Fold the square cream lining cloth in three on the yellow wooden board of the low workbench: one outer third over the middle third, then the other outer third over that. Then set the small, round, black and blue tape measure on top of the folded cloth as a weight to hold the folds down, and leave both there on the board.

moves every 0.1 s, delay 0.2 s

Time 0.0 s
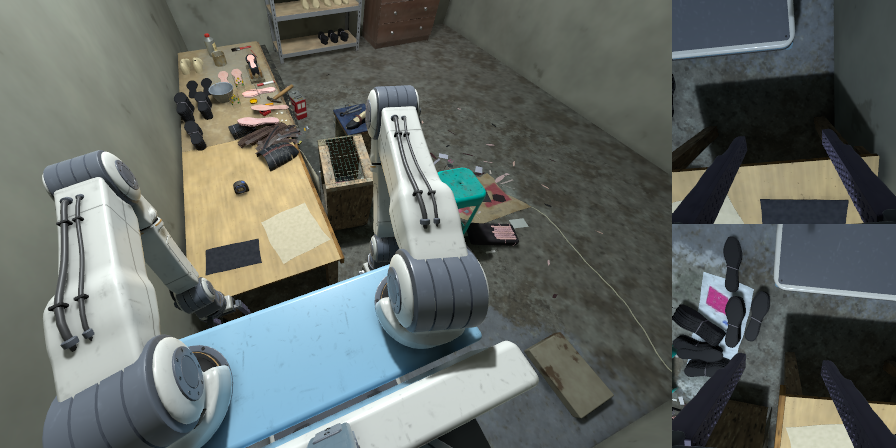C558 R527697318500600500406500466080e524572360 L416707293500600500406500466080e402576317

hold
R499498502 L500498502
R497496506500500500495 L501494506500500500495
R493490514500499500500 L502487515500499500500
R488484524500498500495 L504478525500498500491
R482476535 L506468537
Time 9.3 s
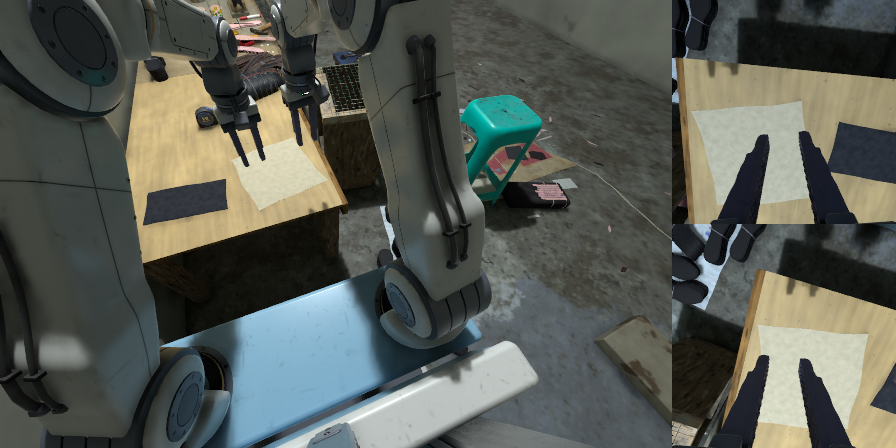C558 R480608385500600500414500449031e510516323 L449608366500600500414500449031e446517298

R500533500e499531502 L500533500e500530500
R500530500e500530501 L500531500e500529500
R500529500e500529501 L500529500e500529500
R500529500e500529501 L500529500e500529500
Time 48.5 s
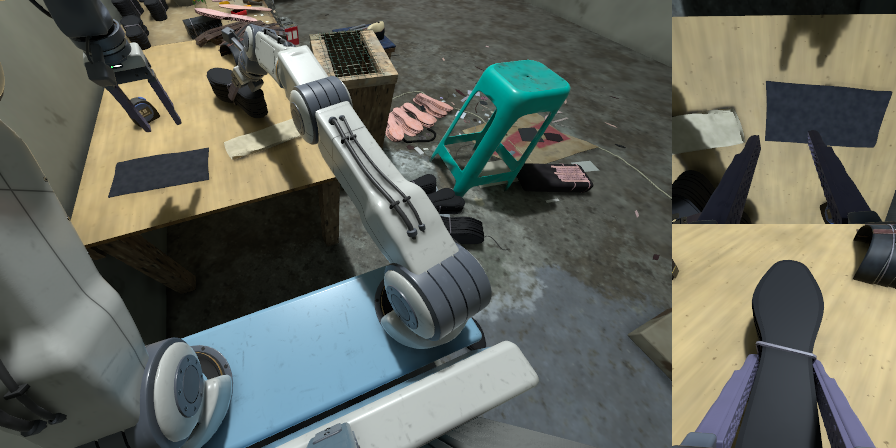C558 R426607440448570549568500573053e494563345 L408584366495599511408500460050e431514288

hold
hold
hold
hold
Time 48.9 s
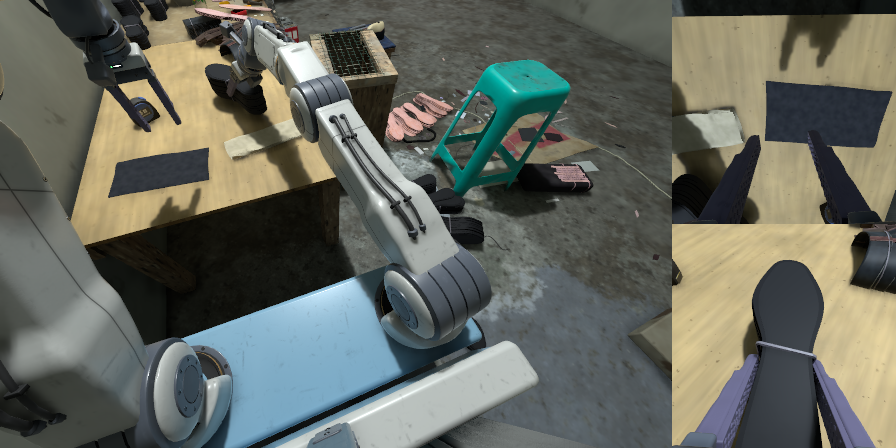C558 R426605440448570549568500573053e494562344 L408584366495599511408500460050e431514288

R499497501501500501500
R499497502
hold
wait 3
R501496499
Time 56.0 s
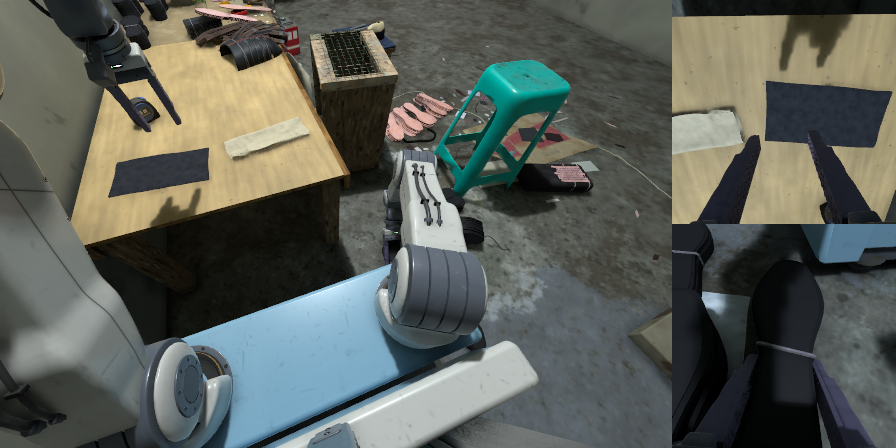C558 R556717336506570429400500492053e547606351 L408584366495599511408500460050e431514288

hold
R500501500500500500500
hold
L500500501
R500496502 L497501504501499501500
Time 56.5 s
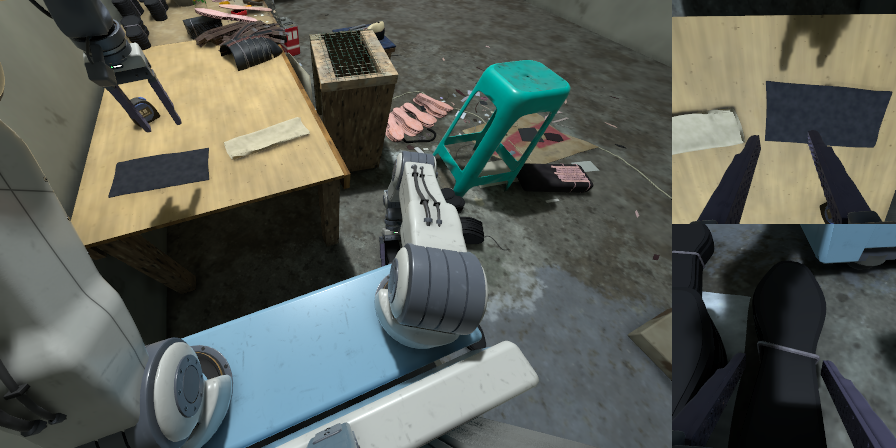C558 R556718337506569428400500492080e547607351 L408584366495599511408500460050e431514288

R500490505 L494502508503498502504
R499479510 L488503514506497505500
R499468514 L483504521508496507504
R499457518 L477506529511494509500
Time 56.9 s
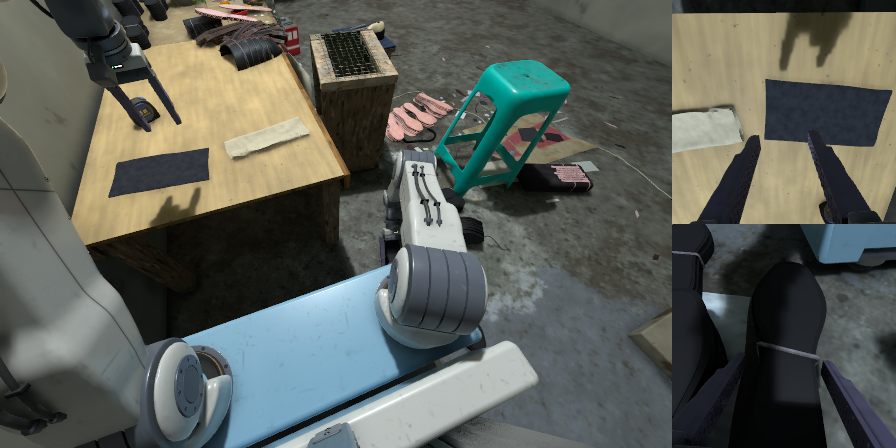C558 R556717337506570428400500492080e547606351 L407584367494599512409500459054e431514289

R499448521 L472508536514492511505
R498441523 L468509540516491513500
R498438524 L465510542517490514504
R498441522 L465509543518490514500
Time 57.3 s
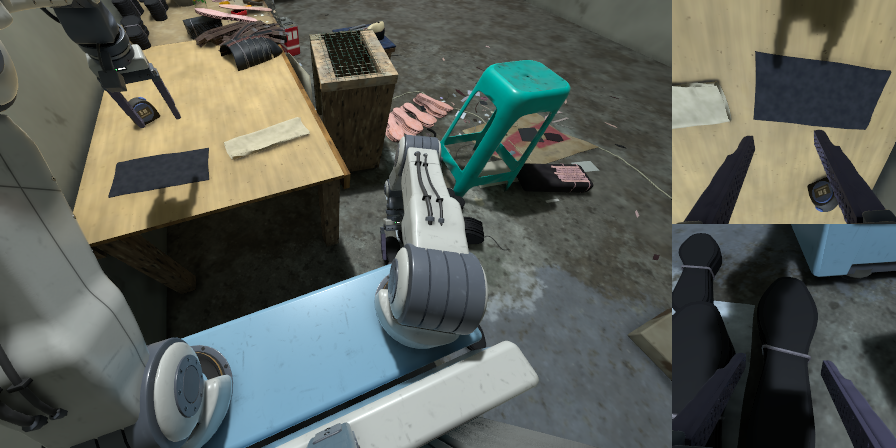C558 R556706342506570429400500492080e547596354 L401586374485597521411497454063e431516291

R499448519 L465509544518490514504
R499460514 L465508544518490515500
R499472510 L464508543518490515505
R500484506 L464508543518490515500
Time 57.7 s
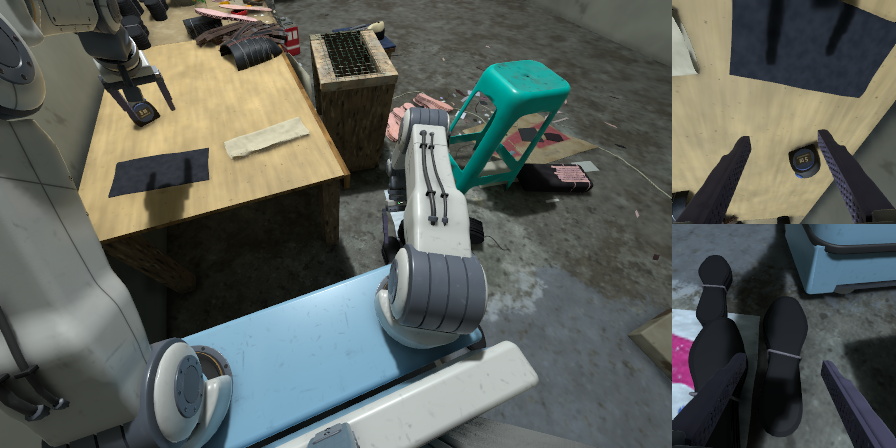C558 R556687349506570429400500492080e546581355 L390589388469588536417494444071e430519295

R500492503 L465508542518490514503
L466509541518490514500
L467510538518490515500
L468511534518490515500
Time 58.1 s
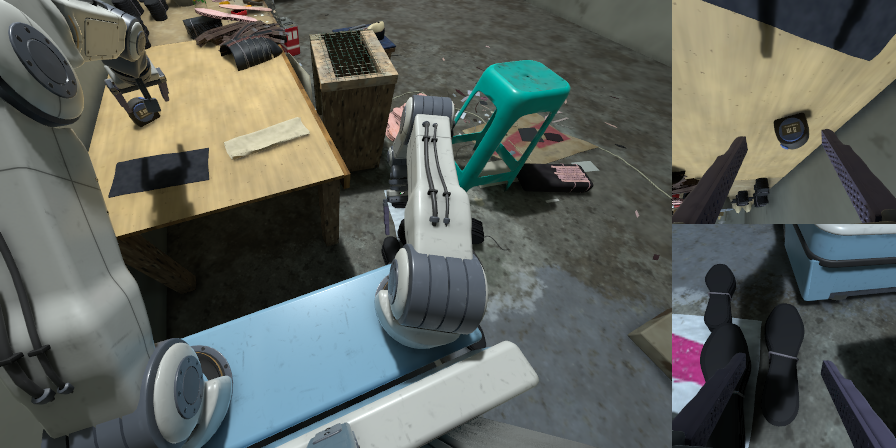C558 R556680351506570429400500492080e545576355 L380592401452574547425493434079e429526303

L470512529517490514500
L473511524516491513500
L478510519514493511500
L484508513511495509500
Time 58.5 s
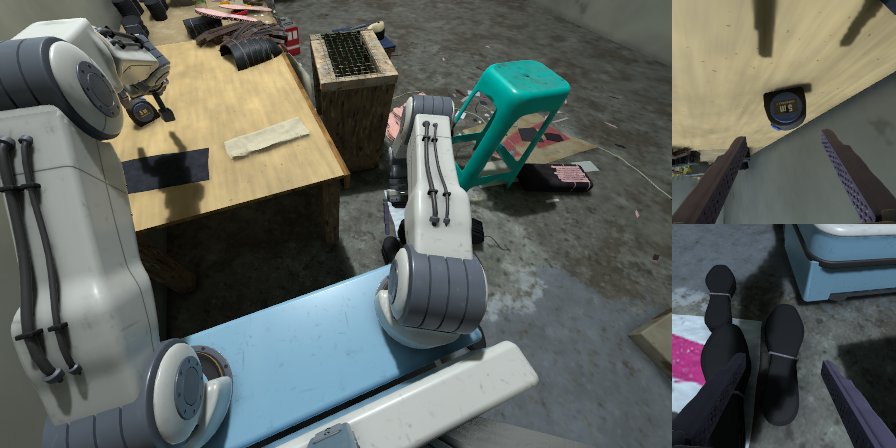C558 R556680352506570428400500492080e545576355 L370595412437557553434496425079e427537311

L489505509508496506500
L494503505505498504500
hold
hold
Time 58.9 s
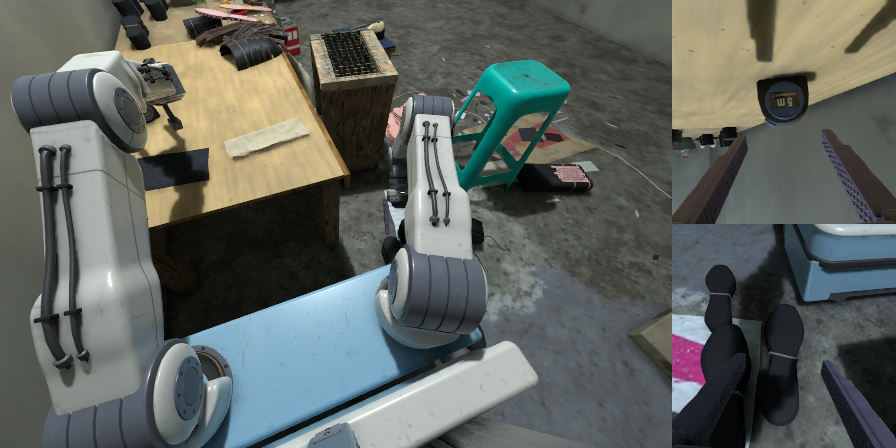C558 R556680352506570428400500492080e545576355 L364598417428543555439499421079e427545315

hold
hold
hold
hold
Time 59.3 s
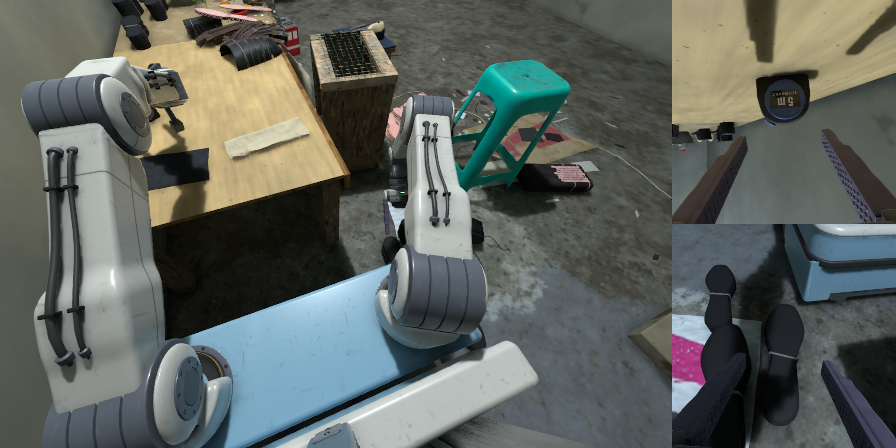C558 R556680352506570428400500492080e545576355 L363599418427541555440500420079e426547316

hold
R501500499
hold
hold
R500500500
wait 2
L497502501
L494506503
L488512507500501500500
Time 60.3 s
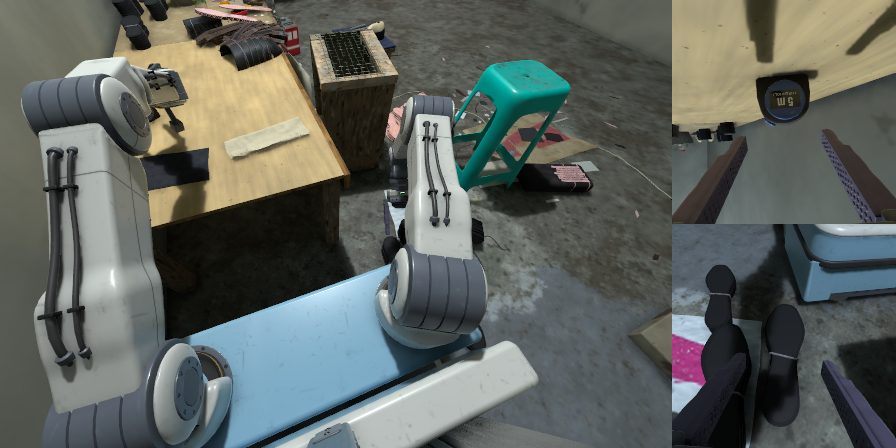C558 R556680351506570428400500492080e545576355 L363599418427541555440500420079e426547316

L482518510
L478522513500502500500
L477524514
L479523515
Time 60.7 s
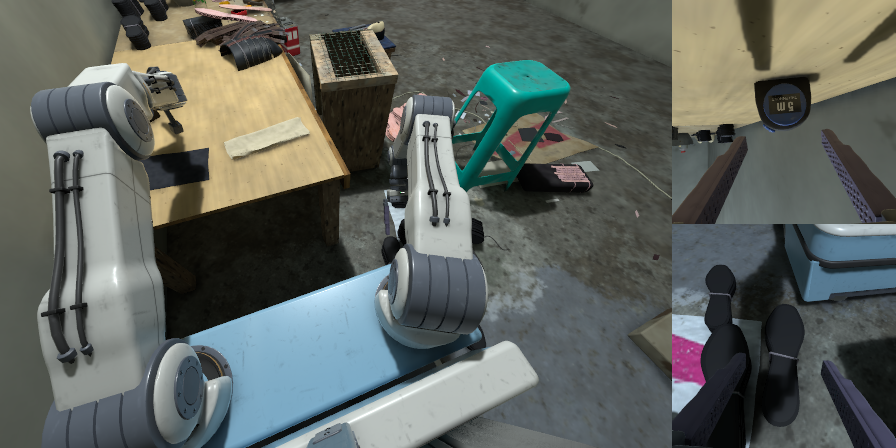C558 R556680351506570428400500492080e545576355 L361601419427541555439500420079e425550317

L481520514
L484516511
L489511508
hold
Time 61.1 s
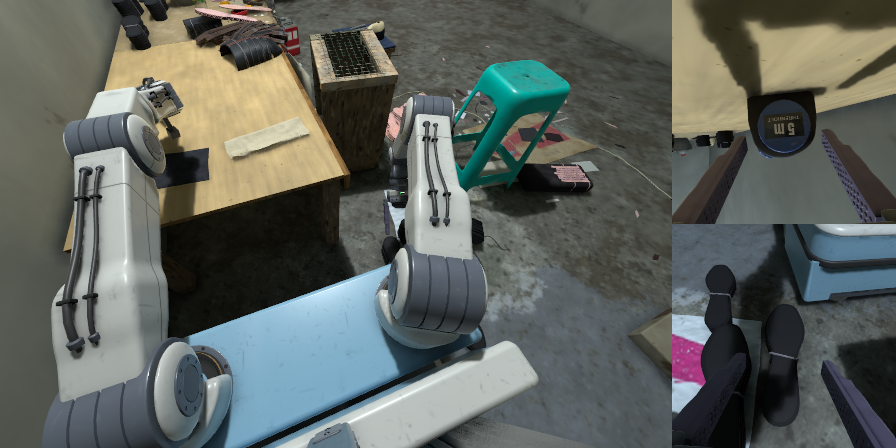C558 R556680351506570428400500492080e545576355 L354609424428541556439500421079e421563320

hold
hold
L500500500500500500460
L500500500500500500460
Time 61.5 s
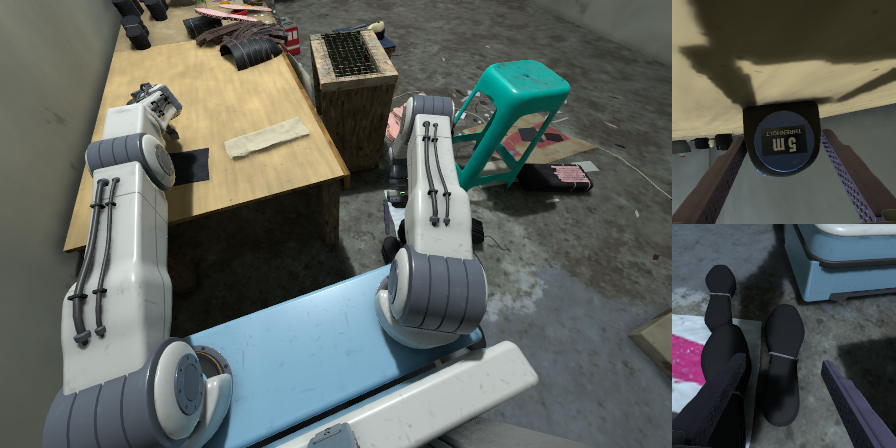C558 R556680351506570428400500492080e545576355 L351611426428541556438500421079e419571322

L500500500500500500460
L500500500500500500490
L500499500500500500490
L501496500500500500490
L502491500
L507482499
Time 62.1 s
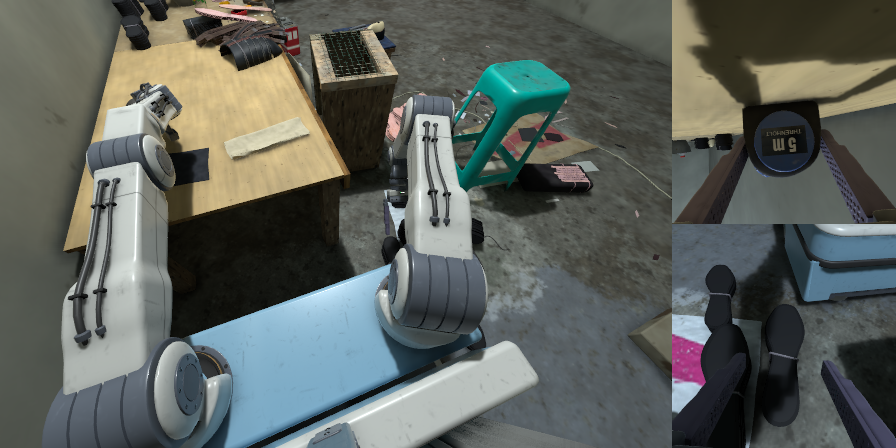C558 R556680351506570428400500492080e545576355 L351611426428541556438500421071e419571322

L512474498
L520472496
L525474494
L523479494
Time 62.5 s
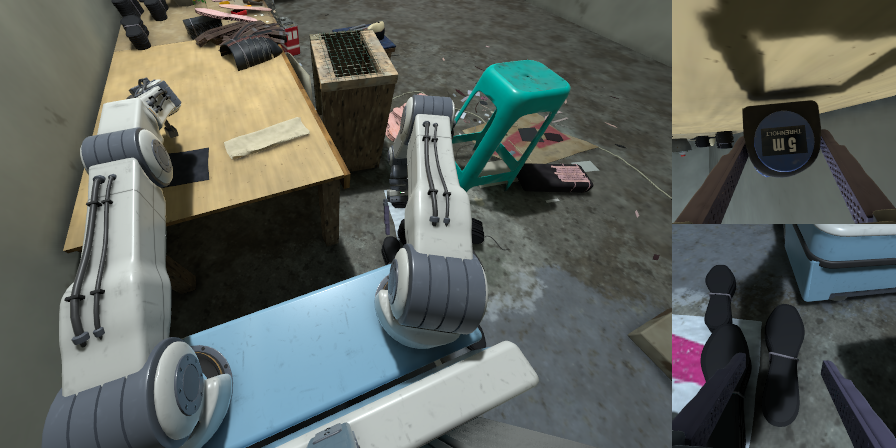C558 R556680351506570428400500492080e545576355 L353608426428541556438500421071e420567321

L518485495
hold
hold
L502498499
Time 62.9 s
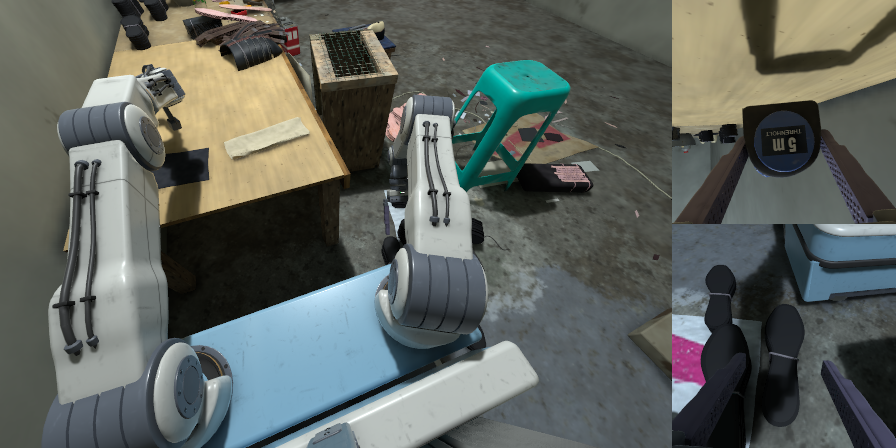C558 R556680351506570428400500492080e545576355 L359601424428541556438500421071e424556319

hold
hold
L500499500
L501499500
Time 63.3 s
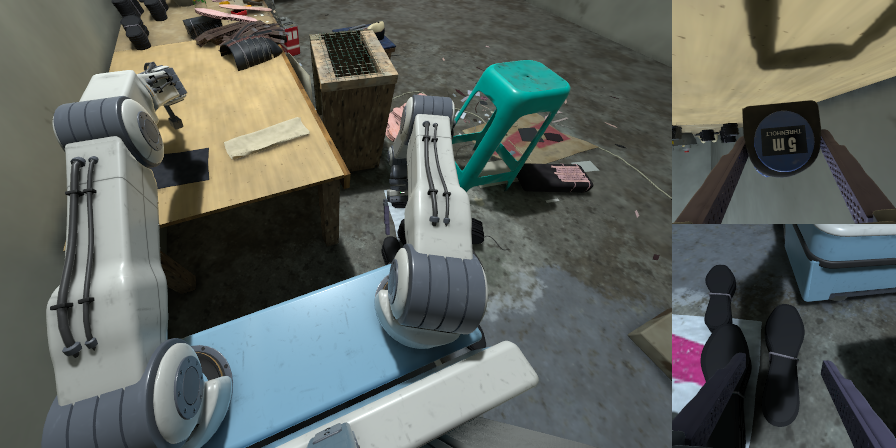C558 R556680351506570428400500492080e545576355 L361600424428541556438500421071e425555319

L506499499
L514499497
L524499494
L534499492500501500500
L546498490
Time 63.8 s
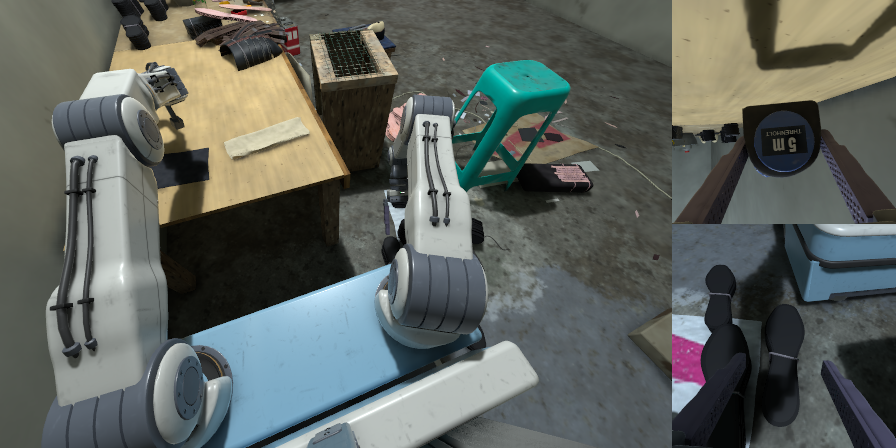C558 R556680351506570428400500492080e545576355 L362600423428541556438500421071e425554319

L556499487500501500500
L565499485500501500500
L569499483500502500500
L570498483
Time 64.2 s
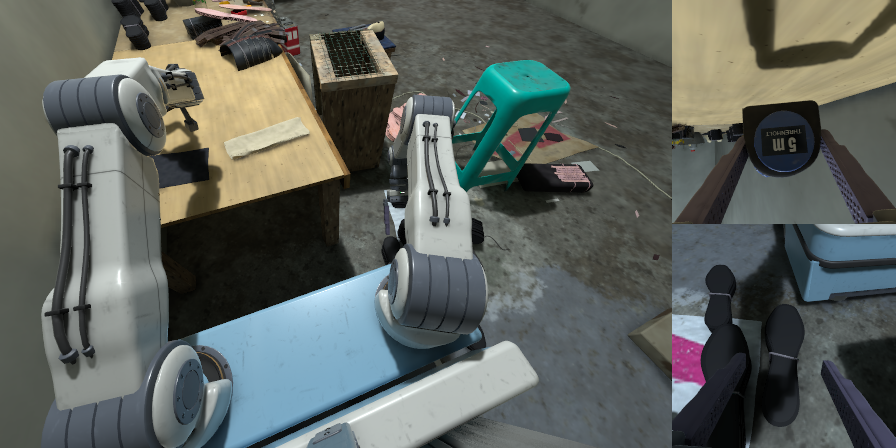C558 R556680351506570428400500492080e545576355 L374600420429541557438500422071e432546317

L571498483500502500500
L571499483
L572499483500501500500
L571499483500501500500
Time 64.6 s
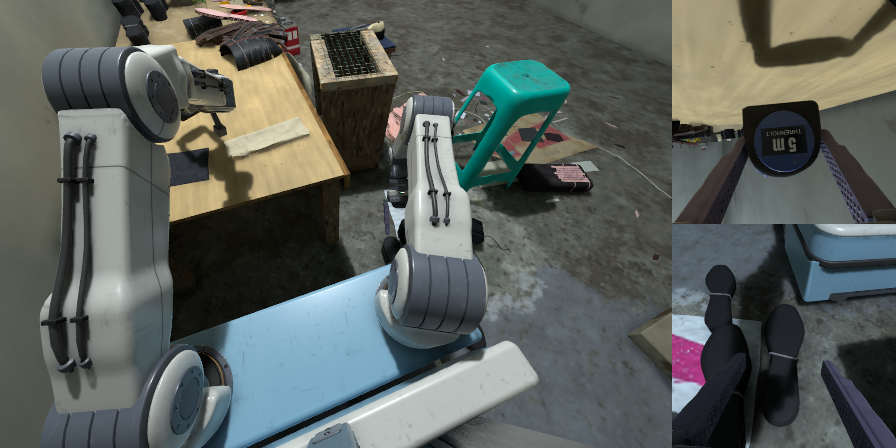C558 R556680351506570428400500492080e545576355 L396600415430541558436500423071e442538313

L571499483500502500500
L571499482
L571499483
L571500483500501500500
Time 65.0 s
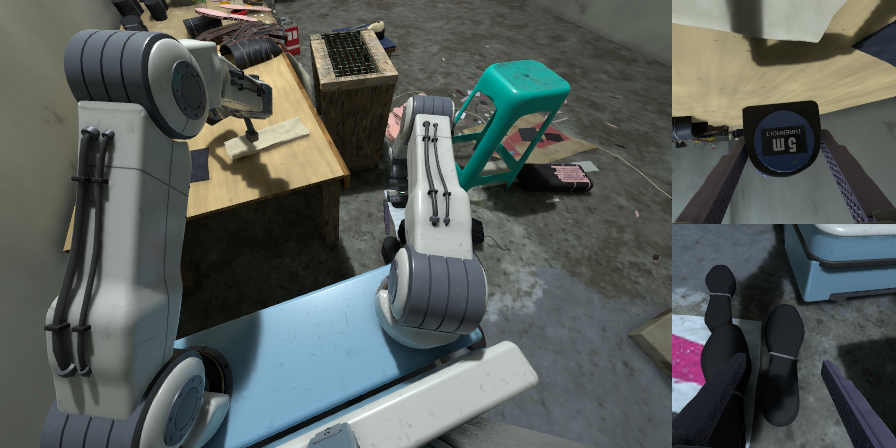C558 R556680351506570428400500492080e545576355 L418600409431541559435500424071e454534310

L567503484500502500500
L554513487
L537524491
L520527495
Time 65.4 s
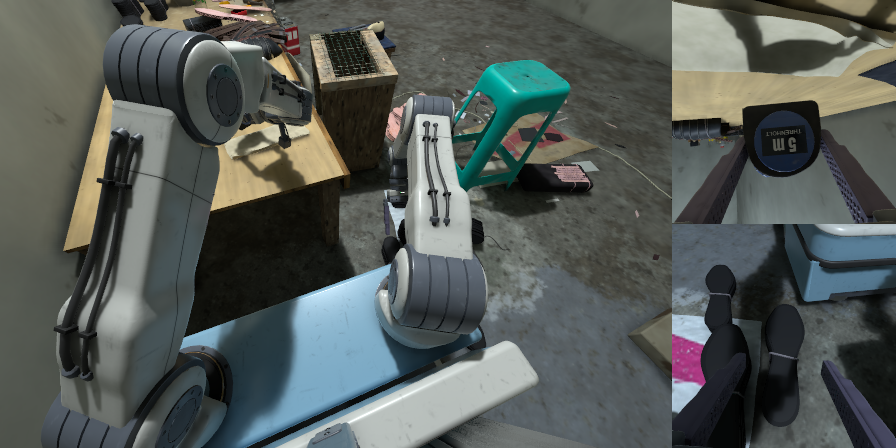C558 R556680351506570428400500492080e545576355 L439600403432541560434500425071e465533307

L510525498
L504519499
L501514500
L500508500
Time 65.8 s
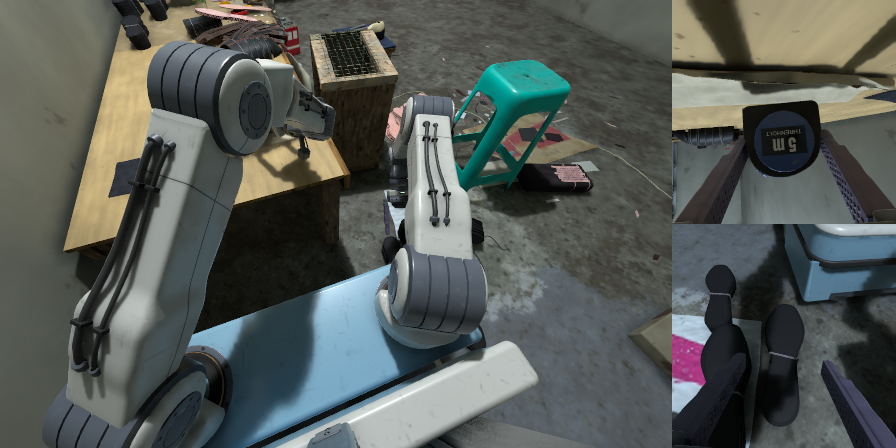C558 R556680351506570428400500492080e545576355 L448607401432541561433500426071e470536308

L500504500
hold
hold
hold
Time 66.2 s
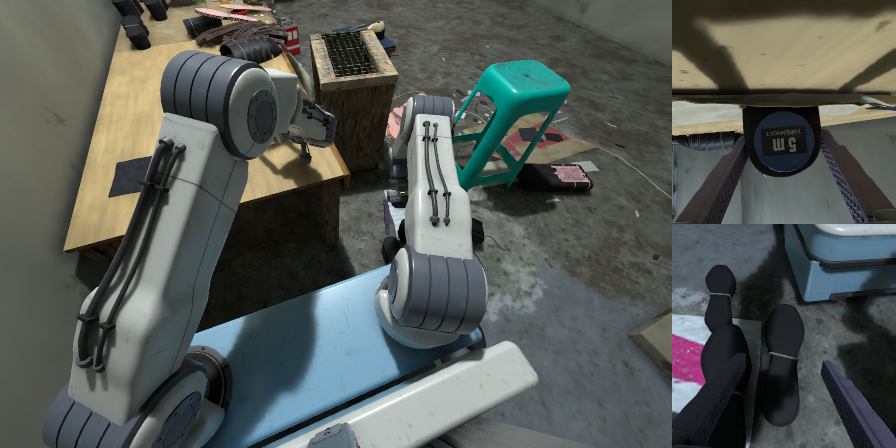C558 R556680351506570428400500492080e545576355 L449611401432541561433500426071e471538309

L500500500500500500510
hold
hold
hold
L501499499
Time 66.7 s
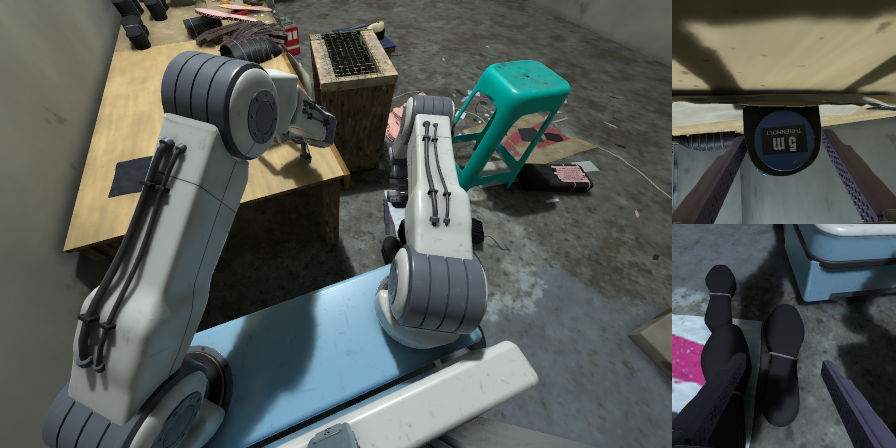C558 R556680351506570428400500492080e545576355 L449611401432541561433500426080e471539309

L502495497
L506487495
L509478492
L510468487
L508459482
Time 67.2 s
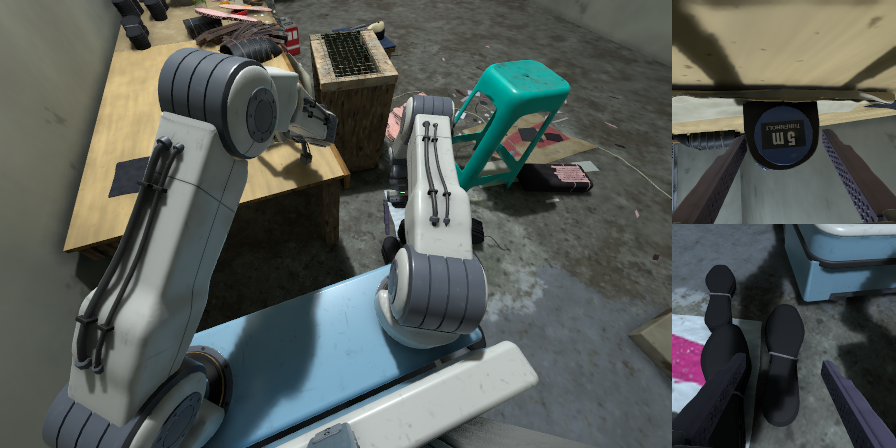C558 R556680351506570428400500492080e545576355 L450609400432541561433500426080e471538308

L500453477
L490449473
L483451471
L480456473
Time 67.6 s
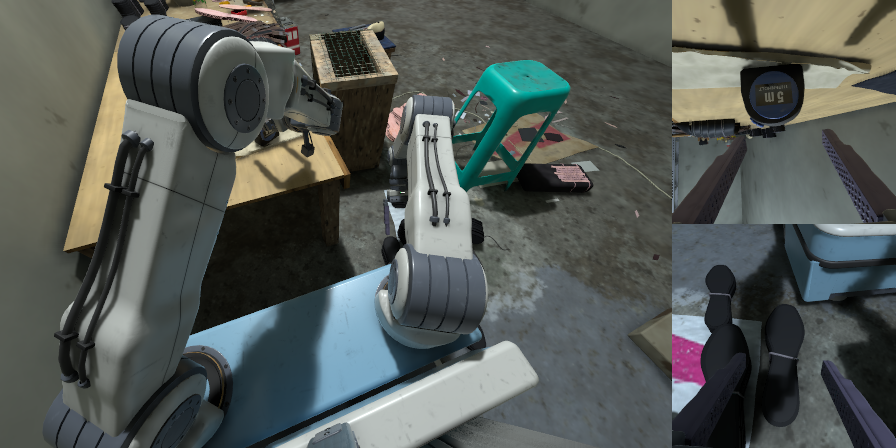C558 R556680351506570428400500492080e545576355 L451596395432541561433500426080e471530302

L482466478
L487475484
L491485490
L495492494
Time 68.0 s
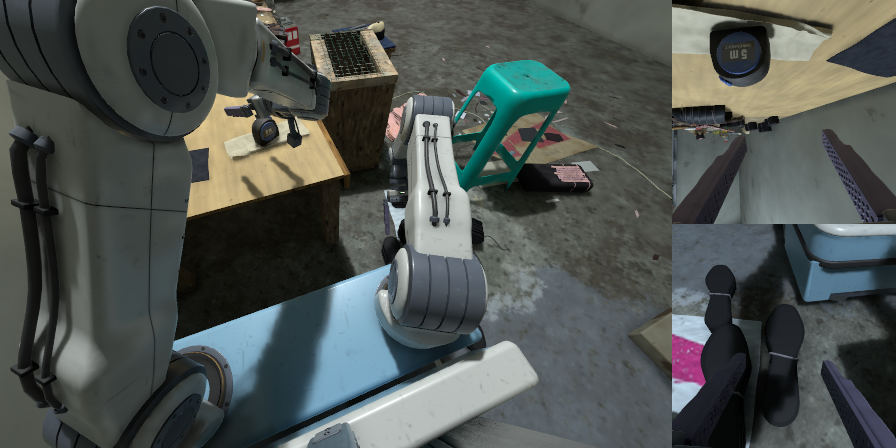C558 R556680351506570428400500492080e545576355 L446583387433541562433500426080e465518292

hold
hold
hold
hold
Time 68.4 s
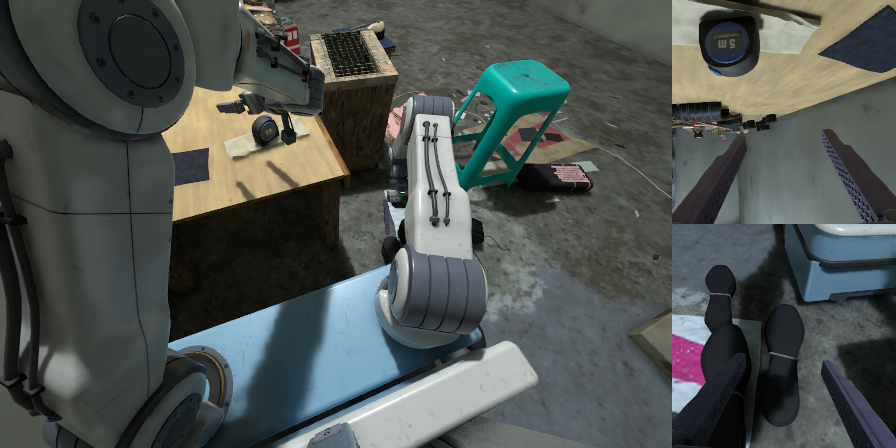C558 R556680351506570428400500492080e545576355 L444581385432541561433500426080e463515289

hold
hold
hold
hold
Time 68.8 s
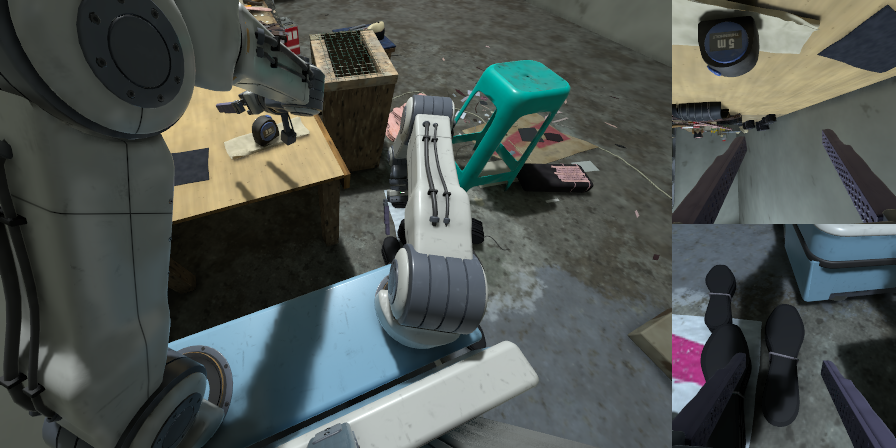C558 R556680351506570428400500492080e545576355 L444581385432541561433500426080e463515289

hold
hold
hold
hold
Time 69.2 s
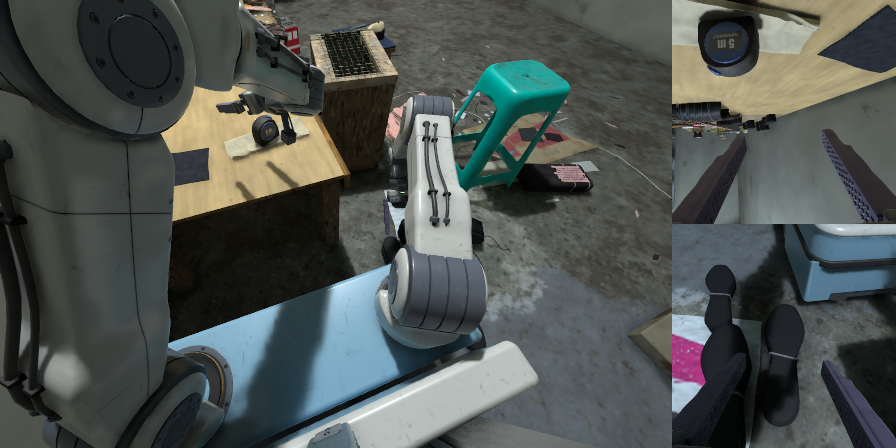C558 R556680351506570428400500492080e545576355 L444581385432541561433500426080e463515289

done
